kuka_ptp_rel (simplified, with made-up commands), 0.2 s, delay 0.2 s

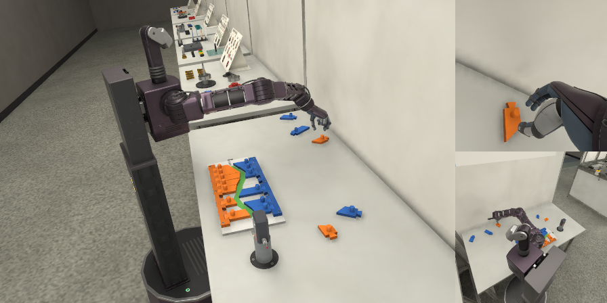R joints 97 25 -121 63 69 -60 87, 666 -209 62, -1 -1 -100, 81 -58 0, 30, tips 13 18 105, 20 60 106, 5 61 106, -8 34 55, -18 33 50. Torso joints 610. Base. Camera -223 -1387 773, 31 83 -47, 90 -41 -13

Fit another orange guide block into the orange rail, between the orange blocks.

PTP_REL {A1 -0.82, A2 -0.41, A3 0.15, A4 -0.92, A5 -0.27, A6 0.42, A7 -0.04}
GRIP(30.1)
